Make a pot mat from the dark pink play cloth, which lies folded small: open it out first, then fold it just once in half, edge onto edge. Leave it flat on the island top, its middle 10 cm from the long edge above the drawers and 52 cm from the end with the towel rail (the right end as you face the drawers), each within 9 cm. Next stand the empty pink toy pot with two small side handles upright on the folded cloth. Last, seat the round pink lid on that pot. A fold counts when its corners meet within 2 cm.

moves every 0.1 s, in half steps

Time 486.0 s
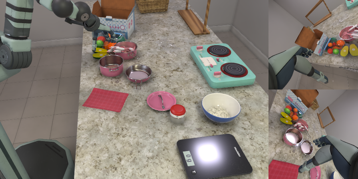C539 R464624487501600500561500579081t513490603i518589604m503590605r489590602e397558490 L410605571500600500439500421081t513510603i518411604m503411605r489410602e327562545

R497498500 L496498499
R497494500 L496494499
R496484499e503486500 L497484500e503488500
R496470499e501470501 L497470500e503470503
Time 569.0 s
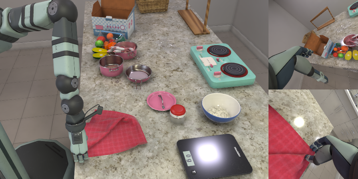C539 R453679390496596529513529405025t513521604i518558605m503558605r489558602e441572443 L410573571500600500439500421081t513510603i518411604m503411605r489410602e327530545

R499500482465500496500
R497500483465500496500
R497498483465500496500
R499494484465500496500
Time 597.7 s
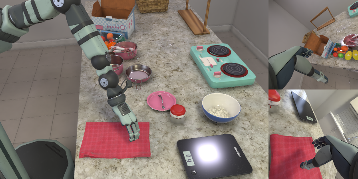C539 R492669407499600500563500422070t513498605i517580606m503580606r489581602e442565455 L410573571500600500439500421081t513510603i518411604m503411605r489410602e327531545

R473494521501466499500
R472494520501466499500
R475496520500464500500
R476498518500464500500
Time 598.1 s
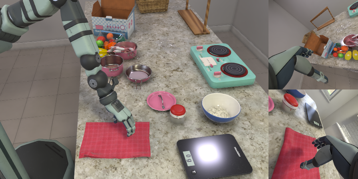C539 R487668411500600500581500441070t513498605i517580606m503580605r489581602e441562455 L410573571500600500439500421081t513510603i518411604m503411605r489410602e327531545

R479502518500464500500
R480506517501464499500
R483510517501464499500
R483510517501466499500
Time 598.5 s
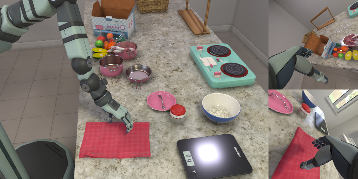C539 R483670415500600500593500464070t513498605i517580606m503580605r489581602e441563453 L410573571500600500439500421081t513510603i518411604m503411605r489410602e327531545

R485510516500466497500
R485510516500464497500
R487508516501466499500
R487508513500472500500
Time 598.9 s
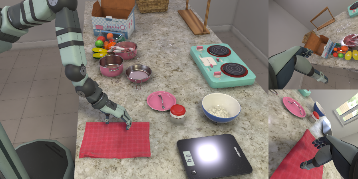C539 R481672418502600500599498488070t513498605i517580606m503580605r489581602e441566449 L410573571500600500439500421081t513510603i518411604m503411605r489410602e327531545

R490506510500480500500
R492504506500486500500
R494500503
hold
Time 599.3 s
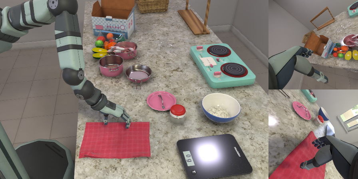C539 R480673420501600500600499499070t513498605i517580606m503580605r489581602e441568448 L410573571500600500439500421081t513510603i518411604m503411605r489410602e327531545

hold
R497502500501500499500
R497510500
R497524500
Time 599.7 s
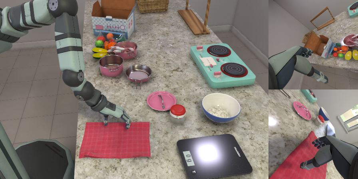C539 R479675420502600500600498499070t513498605i517580606m503580605r489581602e441569447 L410573571500600500439500421081t513510603i518411604m503411605r489410602e327531545

R496534499
R497534500
R497526500
R497516500
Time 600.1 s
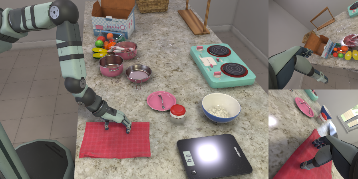C539 R480681420502600500600498499070t513497604i517580606m503580605r489581602e442573444 L410573571500600500439500421081t513510603i518411604m503411605r489410602e327531545

R494508500500500500500
R494506500
R496504499m501501500
hold
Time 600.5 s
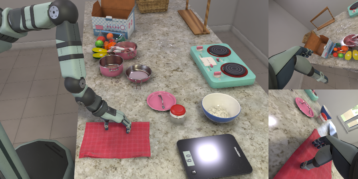C539 R480681420502600500600498499070t513498604i517580606m503580605r489581602e442573444 L410573571500600500439500421081t513510603i518411604m503411605r489410602e327531545

R496502499
Rt500501500
hold
R494500500
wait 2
Rm500500501
R496500507
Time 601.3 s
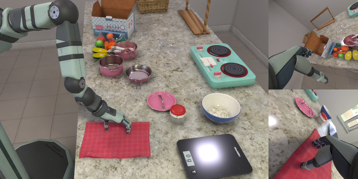C539 R479681420502600500600498499070t513498604i517580606m504581605r489581602e442573444 L410573571500600500439500421081t513510603i518411604m503411605r489410602e327531545

R493500516500498500500
R490502533
R486500548500496500500m500499500
R483500562501494501500
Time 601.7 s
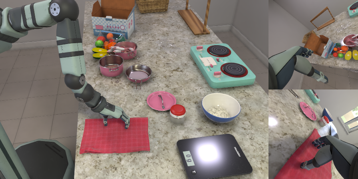C539 R478681427503600500600497501070t512498604i517580606m503581606r489581602e442571446 L410573571500600500439500421081t513510603i518411604m503411605r489410602e327531545

R482500569501494501500
R481500571500494500500m500499500
R479500572500494500500
R481500571501494501500
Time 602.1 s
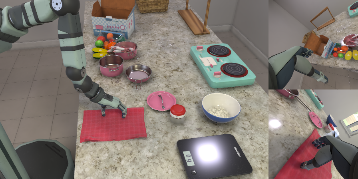C539 R475681440503600500600497505070t512498604i517580606m503581605r489581602e442568451 L410573571500600500439500421081t513510603i518411604m503411605r489410602e327531545

R482500572501494501500t502500501
R482500572500494500500
R481500571500494500500
R481500571500494500500t501499500i500501500
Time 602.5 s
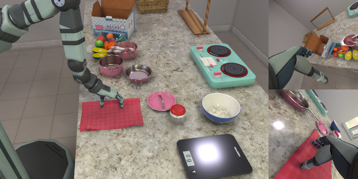C539 R471681455502600500600498509070t512497605i517580606m503580605r489581602e443565456 L410573571500600500439500421081t513510603i518411604m503411605r489410602e327531545

R482500569500494500500t501504500i500499500m500499500r500496500
R482500567500494500500t501509501i500496501m500498500r500495500
R485500561t501512501i500494501m500497500
R487500547500496500500i500495501m500497500r500497500
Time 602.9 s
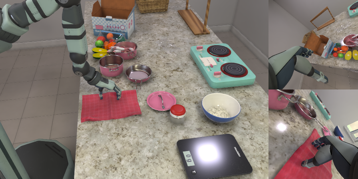C539 R468680470502600500599498513061t511504606i517577606m503578605r489576602e443564462 L410573571500600500439500421081t513510603i518411604m503411605r489410602e327531545

R492502531t501505500i500497500
R493502516t501500500i500500499r500498500
Rt502498500r500498500
Rt502497500m500499500r500497500
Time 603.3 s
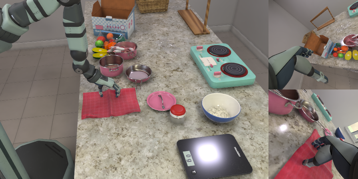C539 R467681473502600500599498514058t511506605i517576606m503577605r489574602e443564464 L410573571500600500439500421081t513510603i518411604m503411605r489410602e327531545

hold
R497498500500500500500t502497499
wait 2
Rt500501500i500499500m500498500r500498500
hold
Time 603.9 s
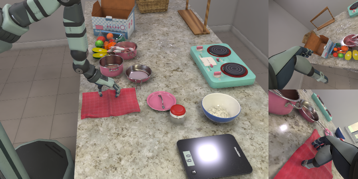C539 R467681473502600500599498514059t513504605i517575606m503575605r489571602e443563464 L410573571500600500439500421081t513510603i518411604m503411605r489410602e327531545

hold
Rt500498500i500502500m500501500r500502501
R499502499501500499500t500493500i500506500m500506500r500509501
Rt500491500i500508500m500509500r500513500
R496500499t500491500i500507500m500509500r500511500
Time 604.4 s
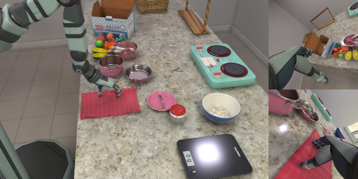C539 R467681473502600501599498514071t512498605i518582606m503581605r489581603e443564464 L410573571500600500439500421081t513510603i518411604m503411605r489410602e327531545

R496500499t500494500m500507500
Rt500495499m500505500
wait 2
R500500500t501501500
R506500500t501507502i500498501m500498500r500496500
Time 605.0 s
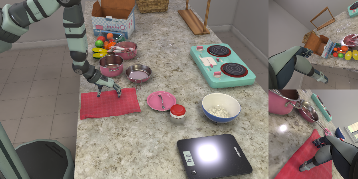C539 R467681473502600501599498514081t512492604i518584606m503586605r489584603e443564464 L410573571500600500439500421081t513510603i518411604m503411605r489410602e327531545

R510500501t500512502i500495501m500496500
R511500500499500501500t500513502i500494501
R508500500
Rm500498500r500498500
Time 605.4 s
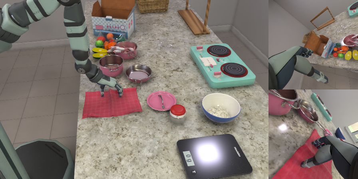C539 R469681473501600500599499514066t512502606i518579607m503582605r489581603e443563465 L410573571500600500439500421081t513510603i518411604m503411605r489410602e327531545

Rt500502500m500499500
R499502499t500499499i500501499r500498500
Rt500498499i500502499r500498500
R497498500t500497499i500503499m500501500r500499500
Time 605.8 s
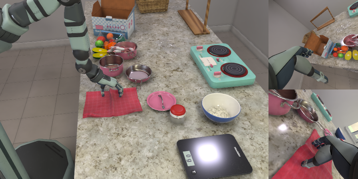C539 R470681473501600500599499514066t512502605i518579606m503581605r489579603e443563465 L410573571500600500439500421081t513510603i518411604m503411605r489410602e327531545

R497500500t500495500i500505500m500503500r500504500
R497496497t500491499i500507499m500506500r500509500
R497488497t501492499m500506500
R496472501t501494499i500503499r500506499
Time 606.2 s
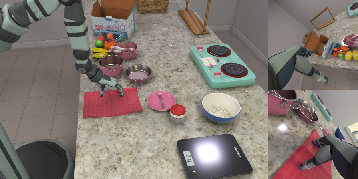C539 R470680473501600500599499514079t512494604i518585606m503586605r489586603e442563465 L410573571500600500439500421081t513510603i518411604m503411605r489410602e327531545

R494452506500498500500
R492434514499492501500
R486424528499484501500
R483428534501482501500
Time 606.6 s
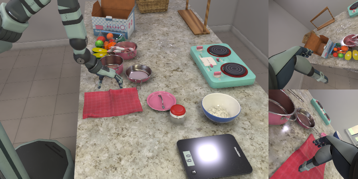C539 R468668476501600500598499519081t513491604i518586605m503588605r489588602e436551469 L410573571500600500439500421081t513510603i518411604m503411605r489410602e327531545

R486446528501484501500
R492468517500490500500
R496486507
hold
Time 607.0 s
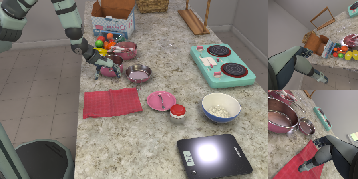C539 R466660480500600500596500527081t513491604i518586605m503588605r489588602e430544470 L410573571500600500439500421081t513510603i518411604m503411605r489410602e327531545

hold
hold
R497502492t500506501i500498500m500497500r500495500
R501512479500504500500t500508501i500494500m500493500r500494500
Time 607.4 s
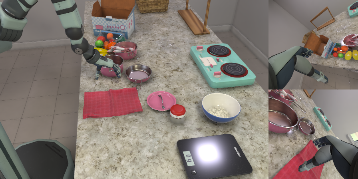C539 R467660480500600500596500527081t513492604i518585605m503587605r489587602e430544470 L410573571500600500439500421081t513510603i518411604m503411605r489410602e327531545

R507526459501508499500i500492500m500495500r500494500
R512540442500512497500t499504500m500495500r500494500
R512548436500514497500t499503500i500500499m500495500
R508550446501512499500t500501500i500501500m500499500
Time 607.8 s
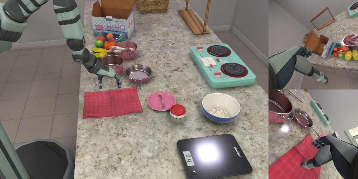C539 R470668469502600500598498520067t513500605i517578605m503580605r489579602e436552462 L410573571500600500439500421081t513510603i518411604m503411605r489410602e327531545

R503550460501510499500t500506500i500497500m500498500
R500548475499508499500t500499500i501500500
R500542486t500503500i500498500m500498500
R499532493500502500500t500498500i500501500
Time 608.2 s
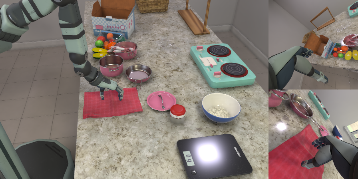C539 R471678463502600500599498514064t513501605i518577605m503578605r489578602e441562457 L410573571500600500439500421081t513510603i518411604m503411605r489410602e327531545

R497520497
R497508497
hold
R496502499
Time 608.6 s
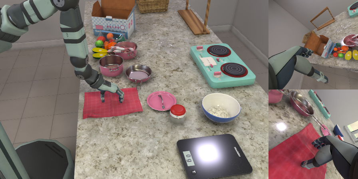C539 R471681463502600500599498514064t513501605i518577606m503578605r489578602e442564456 L410573571500600500439500421081t513510603i518411604m503411605r489410602e327531545

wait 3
R496500499
hold
Rt500501499
hold
hold
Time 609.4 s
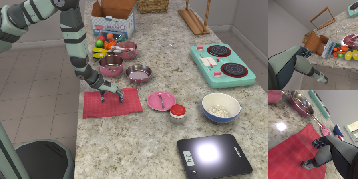C539 R471681463502600500599498514064t513501604i518577606m503577605r489578602e442564456 L410573571500600500439500421081t513510603i518411604m503411605r489410602e327531545

hold
Rt500497501i500503500m500504501r500502500
Rt500493501i500506500m500508501r500506500
Rt500493500i500507500m500510500r500506500
Rt500494500i500504500m500509500
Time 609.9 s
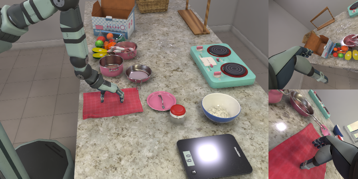C539 R471681463502600500599498514075t513496605i518583606m503583606r489583602e442564456 L410573571500600500439500421081t513510603i518411604m503411605r489410602e327531545

Rt500496499m500507499
hold
Rt500499500
Rt500505501i500498500m500498500r500496500
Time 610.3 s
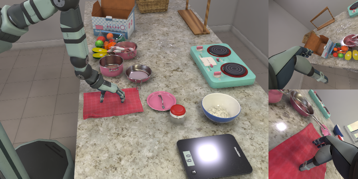C539 R471681463502600500599498514081t512493604i518584606m503588605r489584602e442564456 L410573571500600500439500421081t513510603i518411604m503411605r489410602e327531545

Rt500511502i500495501m500495500
Rt500513502i500494501m500494500
Rm500496501
R497498500m500497500r500499500
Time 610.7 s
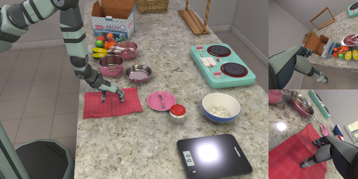C539 R471680463501600500599498514070t512500606i518580606m503584605r489581602e442564456 L410573571500600500439500421081t513510603i518411604m503411605r489410602e327531545

R497488500t501503500i499500500m500499500r500498500
R499470501500500500500t501499500i500501500
R494452511499498501500t500489498i500506499m500503500r500505500
R487438530500492503500r500505500
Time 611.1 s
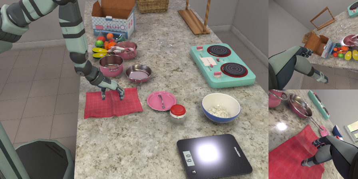C539 R471676464501600500599499514067t513502606i517580606m503583605r489580602e440559459 L410573571500600500439500421081t513510603i518411604m503411605r489410602e327531545

R483432548501488501500r500505500
R480434562500484500500
R480446559500486500500
R485460547500488500500
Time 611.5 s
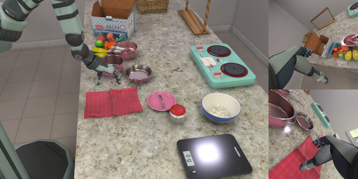C539 R468664474500600500597500523077t512495604i518584606m503585605r489585602e432547468 L410573571500600500439500421081t513510603i518411604m503411605r489410602e327531545

R490476527
R496490510
hold
R497498500
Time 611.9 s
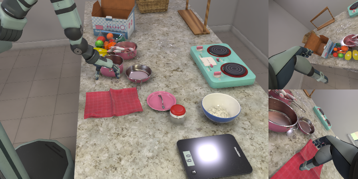C539 R466660479500600500596500526078t512494604i518584606m503585605r489585602e430544470 L410573571500600500439500421081t513510603i518411604m503411605r489410602e327531545

hold
R499502496t500504500i500497500m500496500r500496500
R503510486500502500500t500505500i500496500m500495500r500494500
R507522470499506499500t500505500m500495500
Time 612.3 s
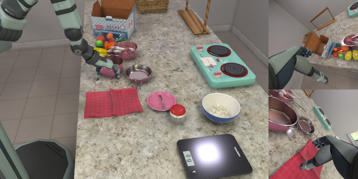C539 R467661478500600500597500526072t512497605i518581606m503582605r489582602e431545469 L410573571500600500439500421081t513510603i518411604m503411605r489410602e327531545

R513534453500510497500t500504500i500497500m500495500r500495500
R514544446500512497500t500504500i500497500m500495500
R513546448501512499500i500497500
R510542459501510499500t501500500i500499500m499500500r500499500
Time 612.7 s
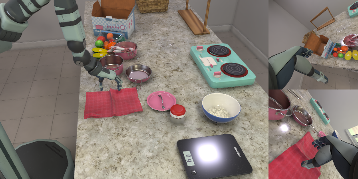C539 R470669468501600500598499518062t512502605i517578606m504576605r489577602e437553463 L410573571500600500439500421081t513510603i518411604m503411605r489410602e327531545

R503536472499508499500t500505500i500499500m500499500
R500528483499506499500t500501500i500500499
R499518490i500501500m500499500e508522480
R497510494i500499500
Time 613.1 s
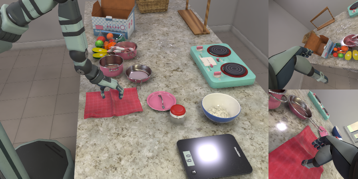C539 R471676464501600500599499514060t513504605i517577605m503576605r489577602e440559458 L410573571500600500439500421081t513510603i518411604m503411605r489410602e327531545

hold
hold
hold
hold
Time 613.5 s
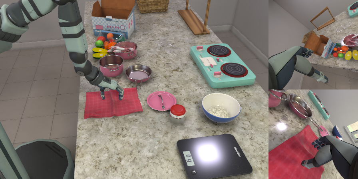C539 R471677463501600500599499514060t513504605i517576606m503575605r489577602e440560457 L410573571500600500439500421081t513510603i518411604m503411605r489410602e327531545

R497504500
R497514500500502500500
R499520499
R499522499
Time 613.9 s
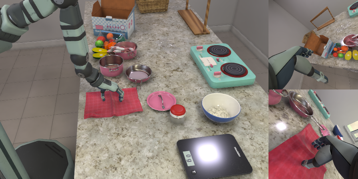C539 R471680463501600500599499513060t513504605i517576606m503575605r489577602e441563457 L410573571500600500439500421081t513510603i518411604m503411605r489410602e327531545

R497518500501500499500
hold
hold
R496504499m501501500
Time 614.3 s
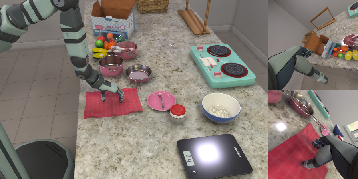C539 R471681463502600500599498513060t512503604i517576606m503575605r489577602e442564456 L410573571500600500439500421081t513510603i518411604m503411605r489410602e327531545

hold
R496502499t502500500
Rm500501501
hold
Ri500499500
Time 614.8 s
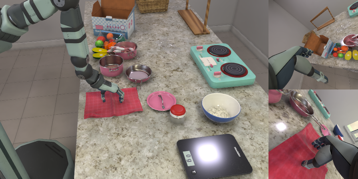C539 R471681463502600500599498513060t512503604i517576606m504576605r489577602e442564456 L410573571500600500439500421081t513510603i518411604m503411605r489410602e327531545

hold
hold
Rt501496500i500504500m500504500r500503500
R496500499t501492500i500507500m500509500r500507500
Rt501487499i500510500m500514500r500510500
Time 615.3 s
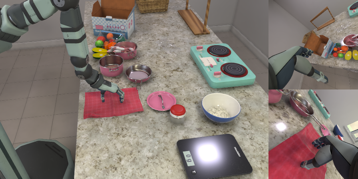C539 R471681463502600500599498513070t513498604i517581606m503581605r489581602e442564456 L410573571500600500439500421081t513510603i518411604m503411605r489410602e327531545

R497502500t501488498m500514500r500507500
Rt500491497i500504499m500510499r500504500
Rt500496498m500506499
Rt499501501
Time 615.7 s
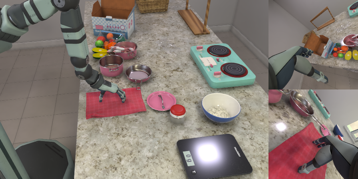C539 R471681463502600501599498513081t514488602i517585606m503593605r489587602e442565456 L410573571500600500439500421081t513510603i518411604m503411605r489410602e327531545

R496500499499500501500t499504502m501500500
Rm500498500
Rm500497500
R496502499t500503501i500503499m500495501
Rt500503501i500501500m500497501r500497500
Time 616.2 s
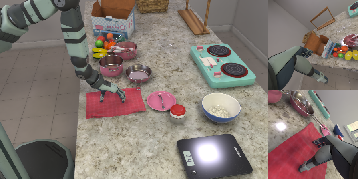C539 R471681463502600500599498513081t513491604i517585606m504591605r489587602e442564456 L410573571500600500439500421081t513510603i518411604m503411605r489410602e327531545

Rt500508502i500498501m500496501r500496500
Rt500512503i500494501m500494501r500496500
Rr500497500
Rt500511502i500495501m500494501r500497500
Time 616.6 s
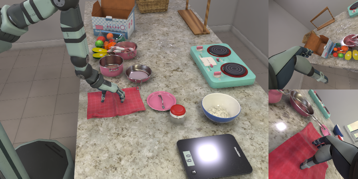C539 R471681463502600500599498513074t512497605i517580606m504586605r489582602e442564456 L410573571500600500439500421081t513510603i518411604m503411605r489410602e327531545

Rt500507501
Rt500503501i500499500m500498500r500498500
Rt501500500i500501500
Rt501499500i500502499
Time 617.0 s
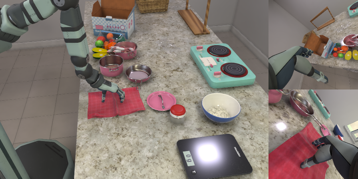C539 R471681463502600500599498513071t512499606i517580607m504584605r489580602e442564456 L410573571500600500439500421081t513510603i518411604m503411605r489410602e327531545

R497492500t501498499m500501500
R496478499t500497499i500502499
R497466500501500501500r500499500
R497458500500500503500t500494499i500503500m500502500r500507500
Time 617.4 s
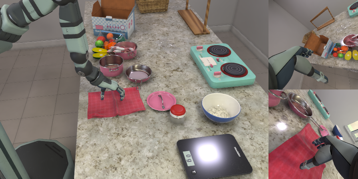C539 R471676463500600500599500513075t513496605i517582606m504585605r489580602e440561458 L410573571500600500439500421081t513510603i518411604m503411605r489410602e327531545

R497462500
Ri500503500
hold
hold
